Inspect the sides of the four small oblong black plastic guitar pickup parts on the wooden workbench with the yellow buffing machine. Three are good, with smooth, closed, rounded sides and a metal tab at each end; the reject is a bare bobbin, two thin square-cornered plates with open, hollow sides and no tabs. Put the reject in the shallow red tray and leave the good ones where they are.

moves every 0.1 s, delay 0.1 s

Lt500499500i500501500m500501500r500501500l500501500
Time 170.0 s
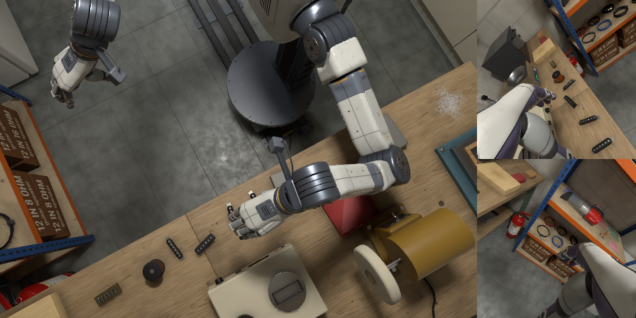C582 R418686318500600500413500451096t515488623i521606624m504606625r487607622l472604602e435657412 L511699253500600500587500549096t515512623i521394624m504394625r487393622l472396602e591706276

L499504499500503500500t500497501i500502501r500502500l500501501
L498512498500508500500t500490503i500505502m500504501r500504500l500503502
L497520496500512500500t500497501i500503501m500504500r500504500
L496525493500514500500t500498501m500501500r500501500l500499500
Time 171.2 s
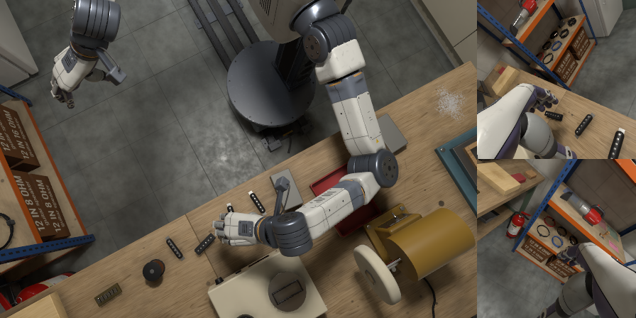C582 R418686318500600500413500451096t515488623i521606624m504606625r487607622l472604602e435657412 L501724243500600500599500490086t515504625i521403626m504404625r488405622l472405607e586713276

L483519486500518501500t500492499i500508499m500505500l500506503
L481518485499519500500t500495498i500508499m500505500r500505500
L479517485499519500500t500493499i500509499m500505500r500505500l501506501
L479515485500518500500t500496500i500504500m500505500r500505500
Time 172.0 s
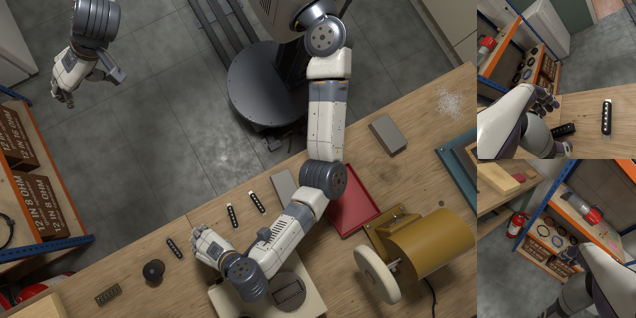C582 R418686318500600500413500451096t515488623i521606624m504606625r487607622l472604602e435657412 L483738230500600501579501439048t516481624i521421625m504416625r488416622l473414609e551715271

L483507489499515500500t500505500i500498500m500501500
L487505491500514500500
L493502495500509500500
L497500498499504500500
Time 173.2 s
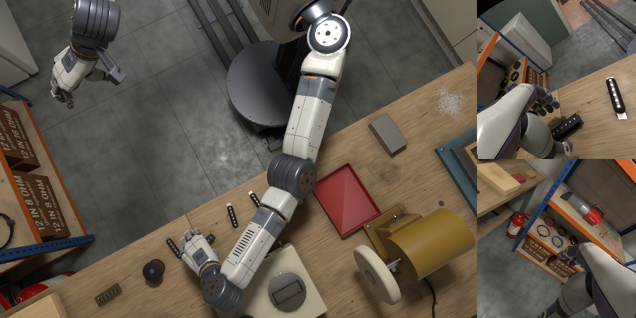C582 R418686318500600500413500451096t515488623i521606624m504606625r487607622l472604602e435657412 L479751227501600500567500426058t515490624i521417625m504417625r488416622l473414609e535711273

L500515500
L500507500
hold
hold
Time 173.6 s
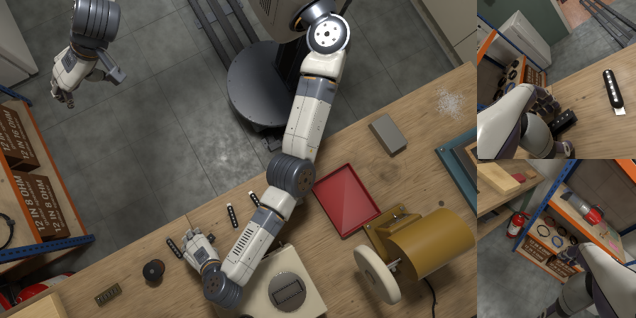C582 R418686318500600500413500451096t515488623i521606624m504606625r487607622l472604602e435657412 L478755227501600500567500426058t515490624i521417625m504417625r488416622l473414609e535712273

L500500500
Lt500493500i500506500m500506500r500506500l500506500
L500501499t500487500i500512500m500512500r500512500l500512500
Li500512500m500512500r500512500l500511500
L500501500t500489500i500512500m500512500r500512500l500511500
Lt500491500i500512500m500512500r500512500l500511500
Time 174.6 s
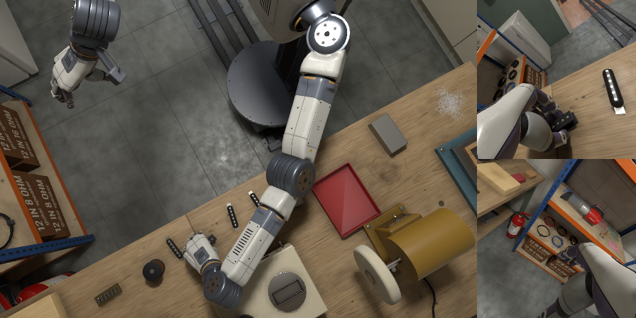C582 R418686318500600500413500451096t515488623i521606624m504606625r487607622l472604602e435657412 L479755226500600500567500426019t515472625i521438626m504438626r488439622l473436609e535712273

Lt501489496i500507497m500503498r500502499
R500496500e500496500 L499497500t501485495i500508497m500504498r500502499e499494500
R500490500e500490500 L499490500e499488500
R500483500e500483500 L500483500t500485496i500509498m500505499r500501500l500502500e499482500
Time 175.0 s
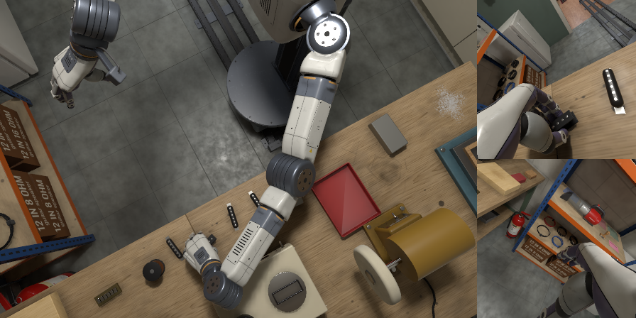C582 R418685318500600500413500451096t515488623i521606624m504606625r487607622l472604602e435655412 L478754226501600500567499426017t516471624i521438625m504439625r487440622l472441609e534710273

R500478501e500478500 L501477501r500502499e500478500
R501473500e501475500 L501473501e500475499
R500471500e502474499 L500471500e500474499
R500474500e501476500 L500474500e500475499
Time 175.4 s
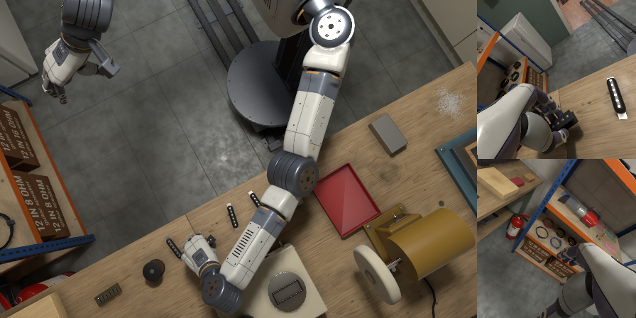C582 R418674318500600500413500451096t515488623i521606624m504606625r487607622l472604602e435645412 L478742226501600500567500426017t516471624i521439626m504439626r487440621l472443609e535700273

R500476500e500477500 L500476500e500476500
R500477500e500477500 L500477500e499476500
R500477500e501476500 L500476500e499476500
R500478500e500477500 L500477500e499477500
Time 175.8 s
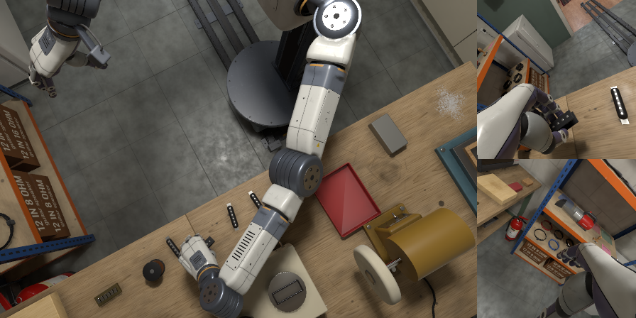C582 R418663318500600500413500451096t515488623i521606624m504606625r487607622l472604602e435635412 L478732226501600500567500426002t516461622i521445624m504443625r487442621l472443609e535690273

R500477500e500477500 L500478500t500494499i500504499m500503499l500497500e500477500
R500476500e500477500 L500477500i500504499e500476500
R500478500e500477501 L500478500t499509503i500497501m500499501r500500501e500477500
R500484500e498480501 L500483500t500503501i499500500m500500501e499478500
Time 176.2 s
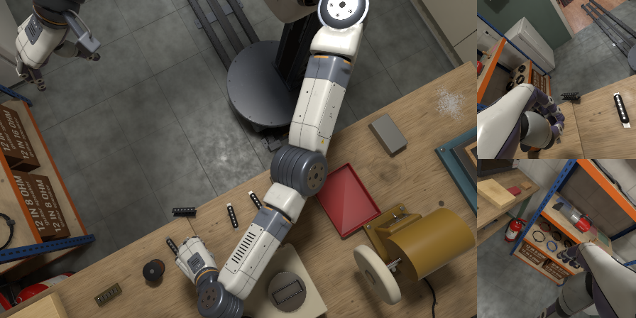C582 R418655318500600500413500451096t515488623i521606624m504606625r487607622l472604602e435625412 L478724226501600500567500426000t515457621i521447624m504445624r487442621l472441609e535680273

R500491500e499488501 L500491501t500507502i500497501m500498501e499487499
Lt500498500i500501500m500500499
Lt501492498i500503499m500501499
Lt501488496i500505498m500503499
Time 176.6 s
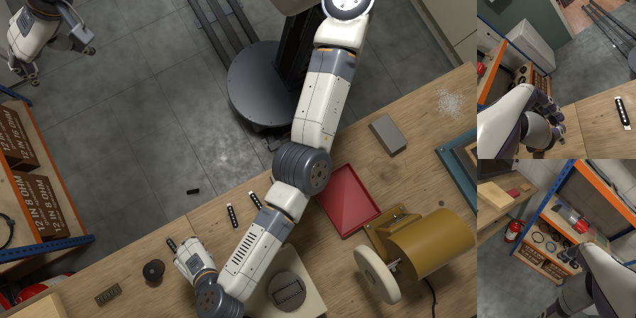C582 R418652318500600500413500451096t515488623i521606624m504606625r487607622l472604602e435622412 L478720227501600500567500426003t515462623i521445625m504444624r487442622l472440609e535677273

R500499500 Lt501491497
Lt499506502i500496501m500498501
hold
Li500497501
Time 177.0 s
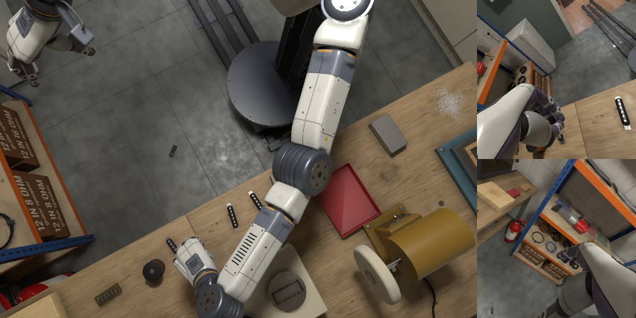C582 R418651318500600500413500451096t515488623i521606624m504606625r487607622l472604602e435622412 L479720227501600500567500426000t515459622i521445624m504445624r487442622l472440609e535677273

L498500501t500505502i500497501m500497501r500499500l500498500
L492501511500499500500t500503501
L485502523500498500500t500505500i500495500m500495500r500496500l500495500
L478503536500497500500r500496500
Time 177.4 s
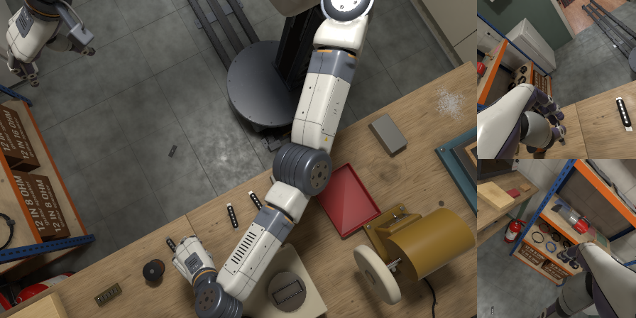C582 R418652318500600500413500451096t515488623i521606624m504606625r487607622l472604602e435622412 L476721230501600500568499427009t515465625i521441625m504441625r487441622l472439609e538681273

L473505544501497501500t501505500i500495500m500495500r500495500l500496500
L471508547501497501500t501504500i500496500m500496500r500496500l500496500
L471510546500496500500t500506500i500494500m500494500r500494500l500494500
L471512546500496500500t500505500
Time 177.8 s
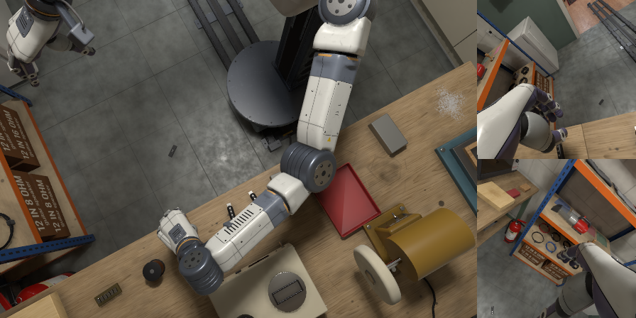C582 R418651318500600500413500451096t515488623i521606624m504606625r487607622l472604602e435622412 L463724250501600499572499430021t515471624i521435625m504435625r487434622l472432609e541692277

L471514547501496500500t500506500i500495500m500495500r500495500l500495500
L471516546501496501500i500496500m500496500r500496500l500496500
L471518545500496501500t500506500i500495500m500495500r500495500l500495500
L472520544500496500500i500496500m500495500r500495500l500495500e492516512
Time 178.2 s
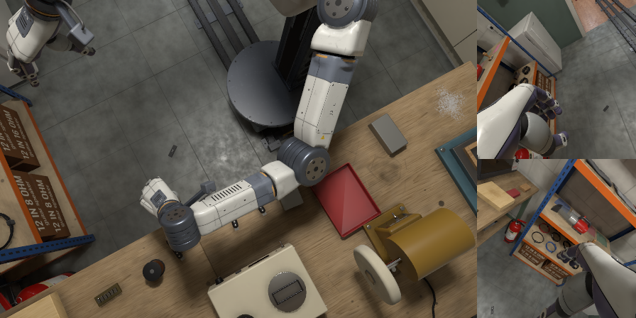C582 R418651318500600500413500451096t515488623i521606624m504606625r487607622l472604602e435622412 L452729267500600500575500434032t515476624i521430625m504430625r487429622l472427609e539701282

L473521543500496500500t500506500i500495500m500495500r500495500l500495500
L473523543500496501500t500505500i500495500m500495500r500496500l500496500
L473525543500496501500t500505500i500495500m500495500r500495500l500495500
L474526542500496500500t500505500i500495500m500495500r500495500l500495500
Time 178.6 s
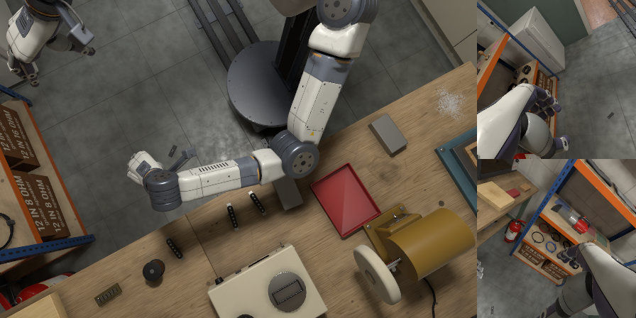C582 R418651318500600500413500451096t515488623i521606624m504606625r487607622l472604602e435622412 L441739285500600500579500439045t515483624i521423625m504423625r487423622l472421610e533708288

L474527541500496500500t500505500i500495500m500495500r500495500l501495500
L474529541500496501500t500505500i500495500m500496500r500495500l501496500
L475530540500496501500t500505500i500495500m500496500r500495500l500496500
L476531539500496500500t500505500i500496500m500496500r500495500l500496500
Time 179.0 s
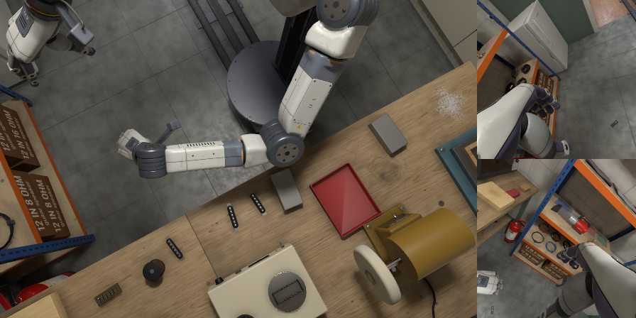C582 R418651318500600500413500451096t515488623i521606624m504606625r487607622l472604602e435622412 L428752304500600500583500444058t515489624i521417625m504417625r487416622l473414610e526714297

L476533539500496500500r500497500
L476533538500496501500m500498500
L477534538500496501500
L478532535500496501500
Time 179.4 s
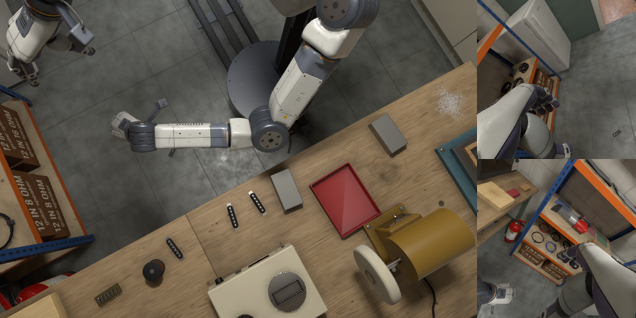C582 R418651318500600500413500451096t515488623i521606624m504606625r487607622l472604602e435622412 L419764318500600500586500449063t515493624i521414625m504414625r487413622l472411609e518719308

L480530532500496501500
L485524524499497501500
L489518517499498500500
L494510509500498500500
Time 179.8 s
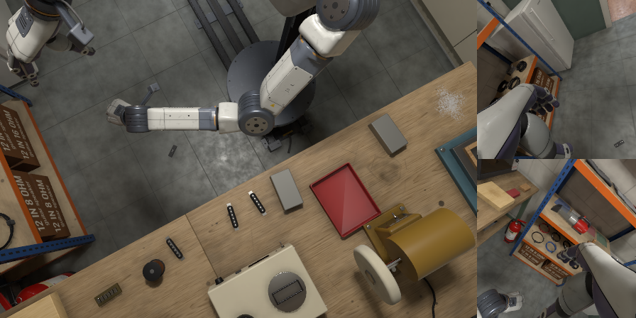C582 R418651318500600500413500451096t515488623i521606624m504606625r487607622l472604602e435622412 L411777331500600500588500453064t515493624i521414625m504414625r487413622l472411609e512721317

hold
hold
hold
hold
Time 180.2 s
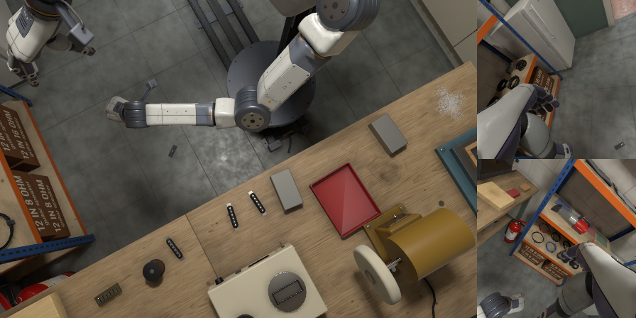C582 R418651318500600500413500451096t515488623i521606624m504606625r487607622l472604602e435622412 L410778332500600500589500454064t515493624i521414625m504414625r487413622l472411609e511721318

hold
R500502500 L500501500
R500505500e500504500 L500504500e500504499
R500508500e500508500 L500508500e500508499
R500511500e500512500 L500512500e500512500
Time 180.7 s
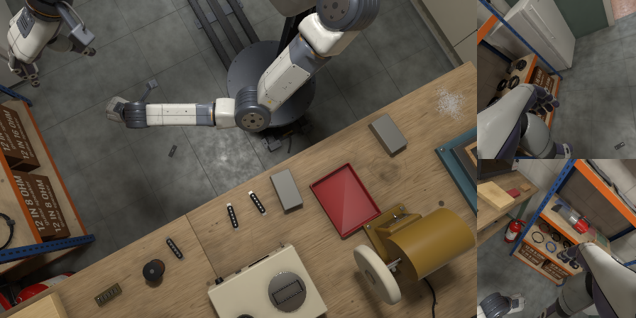C582 R418653318500600500413500451096t515488623i521606624m504606625r487607622l472604602e435624412 L410779332500600500589500454064t515493624i521414625m504414625r487413622l472411609e512722318

R500514500e500515500 L500515500e500515500
R500518500e500518500 L500518500e500518500
R500521500e500520500 L500521500e500520500
R500524500e499522500 L500523500e500521501
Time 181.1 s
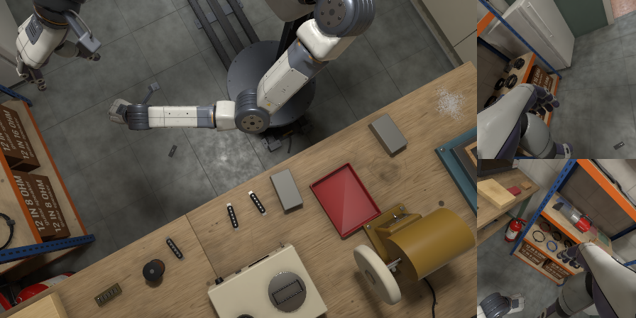C582 R418660318500600500413500451096t515488623i521606624m504606625r487607622l472604602e434631412 L410786332500600500589500454064t515493624i521414625m504414625r487413622l472411609e511730318

R499526500e498523501 L500526500e499521502
R499523500e499522500 L500524500e500521501
R500521500e500521500 L499521500e500521500
R501521500e500521500 L500521500e500521500
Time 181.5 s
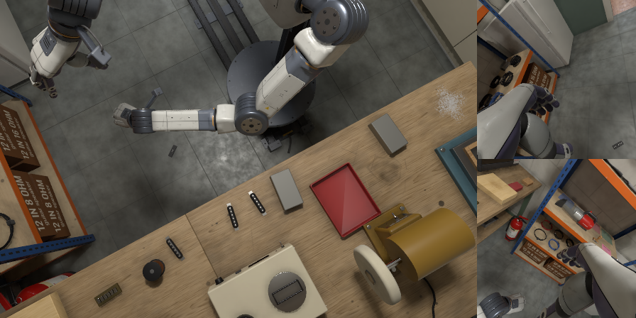C582 R418671318500600500413500451096t515488623i521606624m504606625r487607622l472604602e434640412 L410797332500600500589500454064t515493624i521414625m504414625r487413622l472411609e511738319

R501521500e500521500 L500520500e500521500
R499520500e500520500 L500520500e500521500
R499521500e500521500 L500521500e500521500
R500521500e500521500 L500521500e500521500
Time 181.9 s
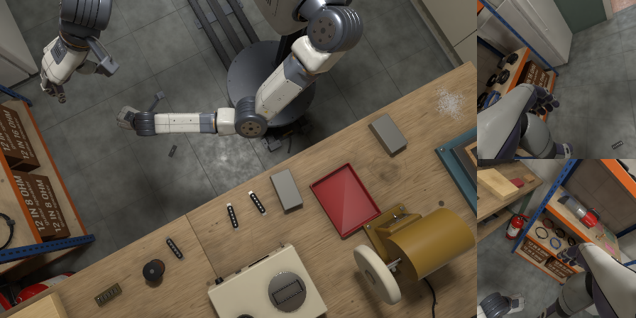C582 R418680318500600500413500451096t515488623i521606624m504606625r487607622l472604602e434649412 L410806332500600500589500454064t515493624i521414625m504414625r487413622l472411609e511747319

R500521500e500521500 L500521500e500521500
R500520500e500521500 L500520500e500521500
R500520500e500520500 L500520500e500521499
R500521500e500521500 L500521500e500521500
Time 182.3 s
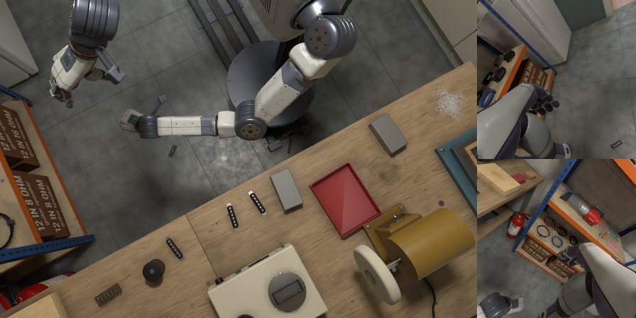C582 R418689318500600500413500451096t515488623i521606624m504606625r487607622l472604602e434658412 L410815332500600500589500454064t515493624i521414625m504414625r487413622l472411609e511756319

R500521500e500521500 L500521500e500521500
R500521500e500521500 L500521500e500521500
R500520500e500521500 L500520500e500521500
R500520500e500520500 L500520500e500521500
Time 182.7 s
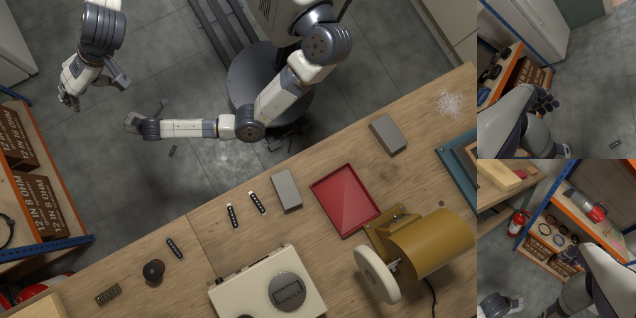C582 R418696318500600500413500451096t515488623i521606624m504606625r487607622l472604602e434667412 L410822332500600500589500454064t515493624i521414625m504414625r487413622l472411609e511765319

R500521500e500521500 L500521501e500521500
R500522500e500522500 L500523500e500521500
R500522500e500521500 L500521500e500521500
R500521500e500521500 L500521500e500521500
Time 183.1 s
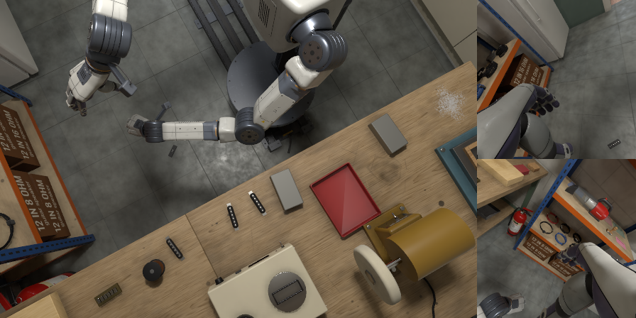C582 R418706318500600500413500451096t515488623i521606624m504606625r487607622l472604602e434676412 L410833332500600500589500454064t515493624i521414625m504414625r487413622l472411609e511774319

R500520500e500521500 L500520500e500521500
R500520500e500521500 L500520500e500521500
R500522500e500521500 L500521500e500521500
R500521500e500521500 L500521500e500521500
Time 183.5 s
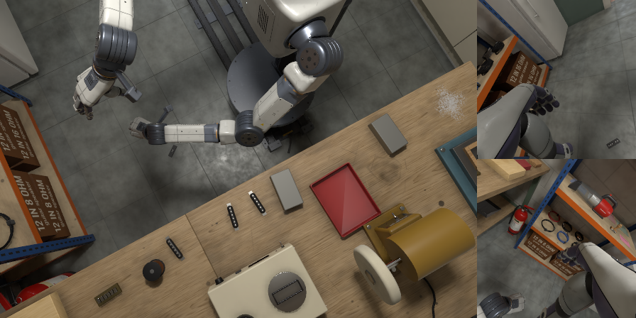C582 R418714318500600500413500451096t515488623i521606624m504606625r487607622l472604602e434685412 L410840332500600500589500454064t515493624i521414625m504414625r487413622l472411609e511783319

R500520500e500520500 L500520500e500521500
R500520500e500520500 L500520500e500521500
R500521500e500521500 L500522500e500521500
R500522500e500521500 L500522500e500521500
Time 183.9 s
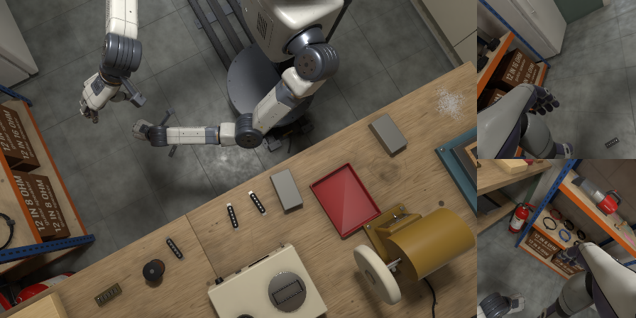C582 R418723318500600500413500451096t515488623i521606624m504606625r487607622l472604602e434693412 L410849332500600500589500454064t515493624i521414625m504414625r487413622l472411609e511792319

R500521500e500521500 L500521500e500521500
R500521500e500521500 L500520500e500521500
R500519500e500520500 L500519500e500520499
R500520500e500521500 L500521500e500521500
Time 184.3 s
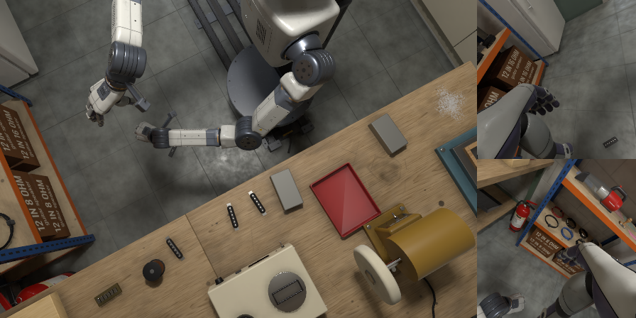C582 R418733318500600500413500451096t515488623i521606624m504606625r487607622l472604602e434702412 L410859332500600500589500454064t515493624i521414625m504414625r487413622l472411609e511800319

R500520500e500521500 L500521500e500521500
R500521500e500521500 L500521500e500521500
R500522500e500521500 L500521500e500521500
R500521500e500521500 L500520500e500521500
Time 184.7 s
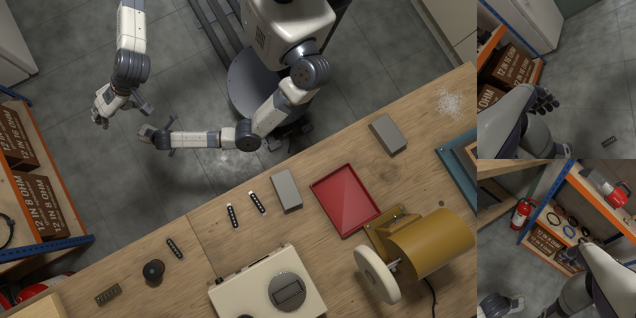C582 R418742318500600500413500451096t515488623i521606624m504606625r487607622l472604602e434711412 L410868332500600500589500454064t515493624i521414625m504414625r487413622l472411609e511809319

R500520500e500521500 L500520500e500521500
R500518500e501519500 L500518500e500521499
R500515500e502518499 L500515500e501520498
R500511500e501514499 L500511500e500515498
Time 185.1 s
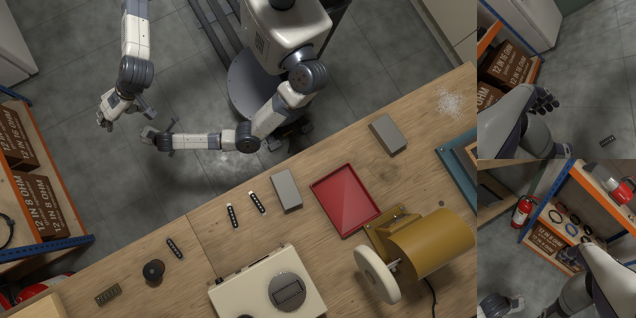C582 R418749318500600500413500451096t515488623i521606624m504606625r487607622l472604602e434719412 L410875332500600500589500454064t515493624i521414625m504414625r487413622l472411609e512818318

R500507500e501509500 L500508500e500509499
R501504500 L500505500e500504500
hold
R500501500
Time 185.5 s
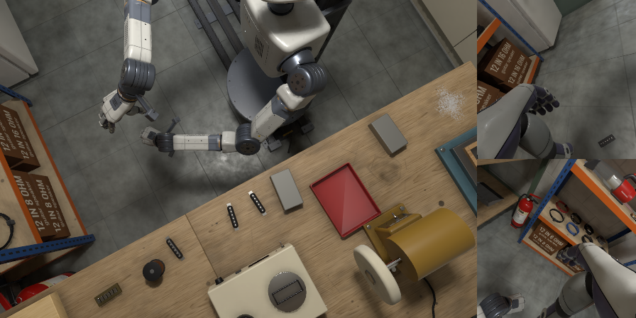C582 R418751318500600500413500451096t515488623i521606624m504606625r487607622l472604602e435722412 L410877332500600500589500454064t515493624i521414625m504414625r487413622l472411609e512820318

hold
hold
R500502500 L500501500
R500504500e500504500 L500504500e500504500
R500508500e500508500 L500508500e500508500
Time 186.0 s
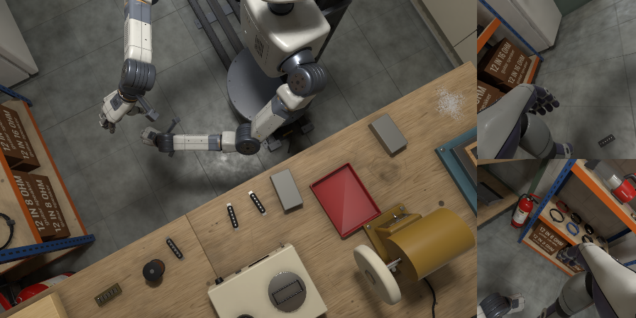C582 R418752318500600500413500451096t515488623i521606624m504606625r487607622l472604602e435722412 L410879332500600500589500454064t515493624i521414625m504414625r487413622l472411609e512821318

R500512500e500512500 L500513500e500513500
R500516500e500516500 L500516500e500517500
R500520500e500520500 L500520500e500520500
R500524500e499522500 L500523500e500521501
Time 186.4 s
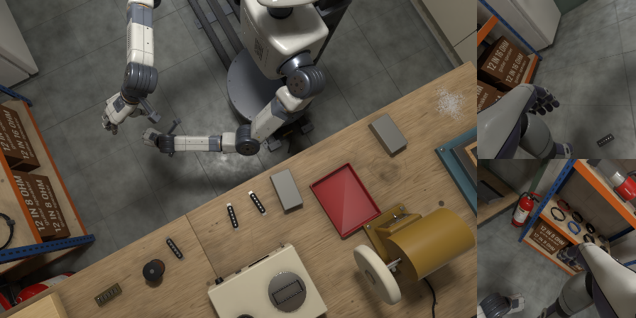C582 R418759318500600500413500451096t515488623i521606624m504606625r487607622l472604602e435729412 L410885332500600500589500454064t515493624i521414625m504414625r487413622l472411609e512828318

R500527500e498524501 L500527500e499521502
R500525500e499523500 L500525500e500522501
R499523500e500522500 L500523500e500522500
R500522500e500522500 L500521500e500522500
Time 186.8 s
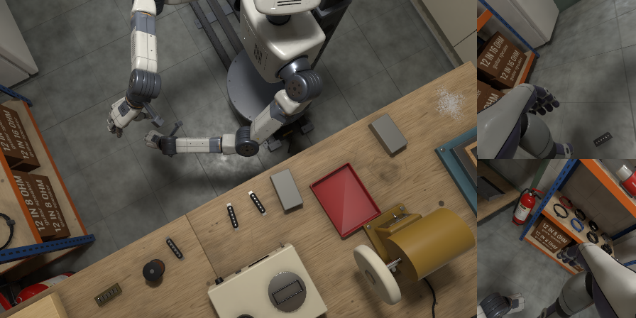C582 R418769318500600500413500451096t515488623i521606624m504606625r487607622l472604602e434739412 L410895332500600500589500454064t515493624i521414625m504414625r487413622l472411609e511837319

R500522500e500522500 L500522500e500521500
R500522500e500521500 L500522500e500521500
R500520500e500521500 L500521500e500521500
R500521500e500521500 L500521500e500521500
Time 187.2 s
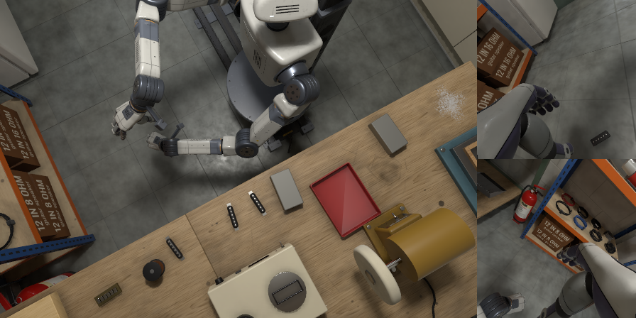C582 R418778318500600500413500451096t515488623i521606624m504606625r487607622l472604602e434748412 L410904332500600500589500454064t515493624i521414625m504414625r487413622l472411609e511846319

R500521500e500521500 L500521500e500521500
R500520500e500520500 L500520500e500521500
R500519500e501520500 L500519500e500521500
R500521500e500521500 L500521500e500521500
